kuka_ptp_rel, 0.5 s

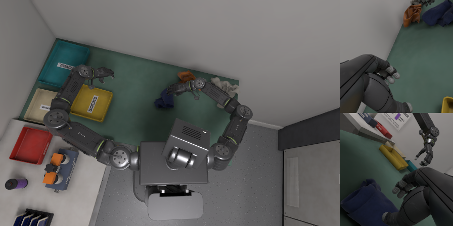R joints 63 42 -80 90 123 -49 -71, 486 -48 80, -2 35 -94, -6 94 35, 36, tips 13 15 104, 17 64 105, 3 64 105, -11 65 102, -23 66 92. L joints 93 66 -108 80 132 -50 -64, 553 347 132, 5 -7 -100, -54 84 -9, 45, tips 13 -10 104, 18 -68 105, 3 -68 105, -10 -68 102, -23 -70 92. Torso joints 713. Base. Camera 6 103 1213, 30 -11 -95, -2 -99 11

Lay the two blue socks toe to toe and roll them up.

R: PTP_REL {A1 -5.63, A2 -0.42, A3 2.81, A4 -3.31, A5 3.49, A6 -1.66, A7 -8.41}
R: GRIP(41.8)
L: GRIP(45.3)
